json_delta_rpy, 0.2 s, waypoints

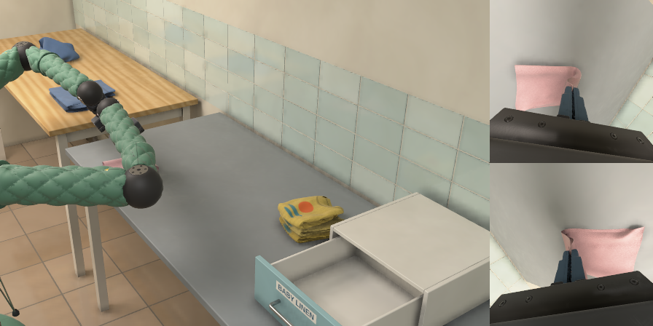R 712 -122 84, 48 4 -88, -88 7 -47, 3. L 702 -12 106, 47 -11 -87, 87 -6 48, 2. Base. Camera -136 -1909 1020, 53 72 -45, 81 -59 1

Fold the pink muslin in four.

{"right": {"position": {"x": -17.1, "y": 0.9, "z": -11.5}, "rotation": {"roll": -0.5, "pitch": -4.1, "yaw": 0.0}, "grip": 0.04}, "left": {"position": {"x": -24.4, "y": 1.4, "z": -16.3}, "rotation": {"roll": 0.1, "pitch": -4.3, "yaw": -0.1}, "grip": 0.00}}
